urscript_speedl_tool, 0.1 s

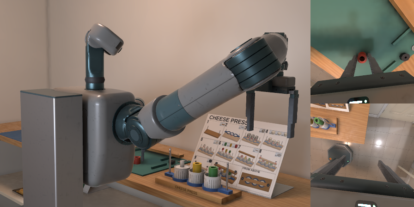R 351 262 1313, 0 100 0, 70 0 -72, 128. L -83 559 2074, 0 100 0, 99 0 12, 44. Base. Camera 592, 0 14 99, 100 -1 0

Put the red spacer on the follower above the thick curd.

speedl(in_tool([0.000, 0.000, 0.000, 0.00, 0.00, 0.00]), a=5) # right
rq_move(0) # right
speedl(in_tool([0.003, -0.002, -0.001, 0.00, 0.00, 0.00]), a=5) # left
rq_move(206) # left
set_base([0.000, 0.000, 0.00])
